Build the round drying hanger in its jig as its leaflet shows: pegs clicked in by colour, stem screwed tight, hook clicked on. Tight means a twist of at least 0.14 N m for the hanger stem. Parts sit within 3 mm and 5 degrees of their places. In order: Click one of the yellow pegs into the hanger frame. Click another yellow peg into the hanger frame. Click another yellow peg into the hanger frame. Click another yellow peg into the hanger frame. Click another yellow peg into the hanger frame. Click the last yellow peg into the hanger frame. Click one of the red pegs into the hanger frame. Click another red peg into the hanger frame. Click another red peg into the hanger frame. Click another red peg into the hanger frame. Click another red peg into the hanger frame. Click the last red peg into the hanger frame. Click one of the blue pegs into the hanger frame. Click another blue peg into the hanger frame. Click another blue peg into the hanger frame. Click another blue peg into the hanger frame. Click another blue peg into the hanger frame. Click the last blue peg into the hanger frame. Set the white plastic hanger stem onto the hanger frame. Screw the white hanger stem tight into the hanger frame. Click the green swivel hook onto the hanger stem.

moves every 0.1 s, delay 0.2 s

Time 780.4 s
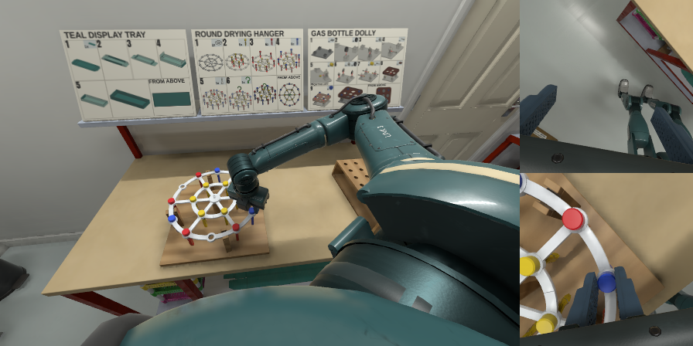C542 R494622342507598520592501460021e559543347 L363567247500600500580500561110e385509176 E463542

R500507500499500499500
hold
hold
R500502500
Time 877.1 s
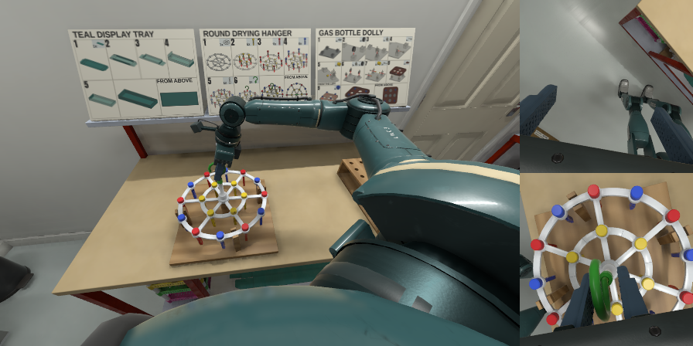C542 R466596356467594495488501599026e558544347 L363567247500600500580500561110e385509175 E463542

R511467502
R516459502500500500529e514482496
R525460503
R533465503
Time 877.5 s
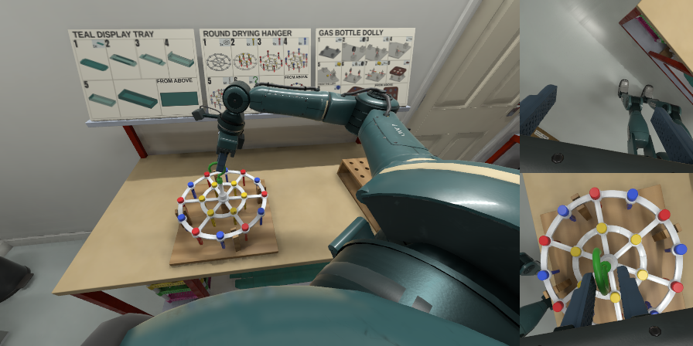C542 R471583357467594495488501599031e563539346 L363567247500600500580500561110e385509175 E463542

R537476503
R536487504
R528494503
R518496501
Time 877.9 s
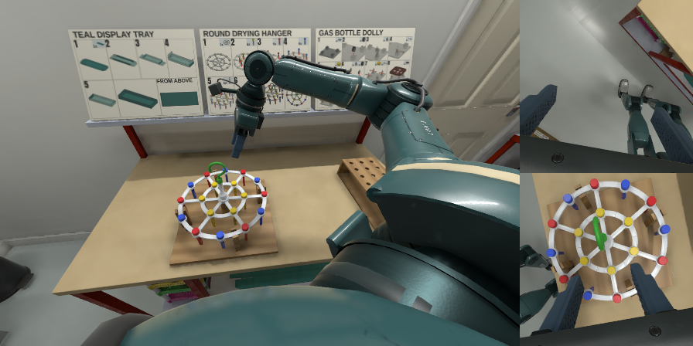C542 R484572358467594495488501599055e572536343 L363567247500600500580500561110e385509175 E463542

R509498500
hold
hold
R500500500
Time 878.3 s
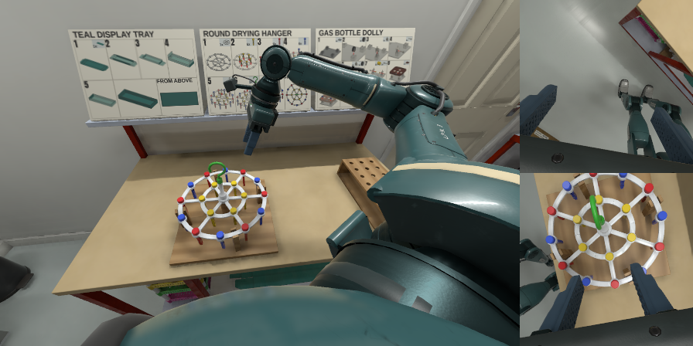C542 R491571359467594495488501599055e579537339 L363567247500600500580500561110e385509175 E463542

hold
hold
hold
hold
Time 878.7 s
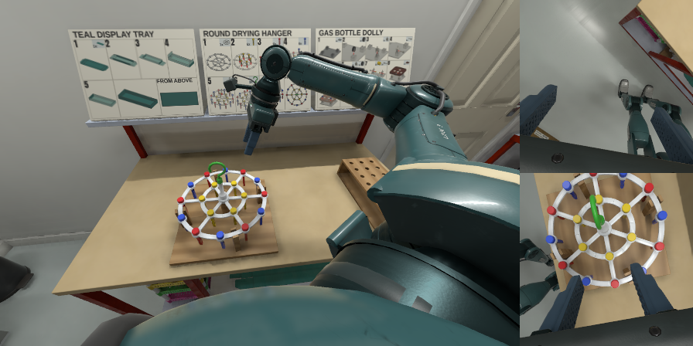C542 R491571359467594495488501599055e579537339 L363567247500600500580500561110e385509175 E463542

hold
hold
hold
hold
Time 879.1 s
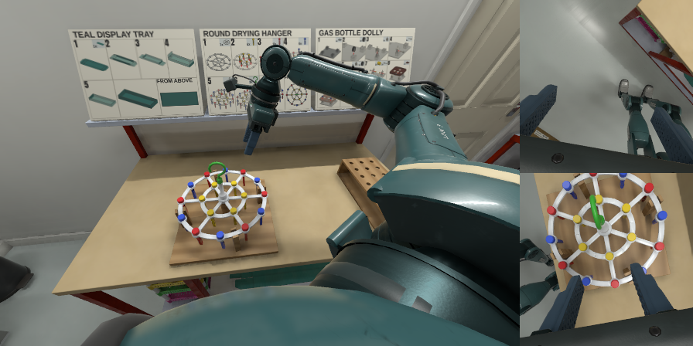C542 R491571359467594495488501599055e579537339 L363567247500600500580500561110e385509175 E463542

done
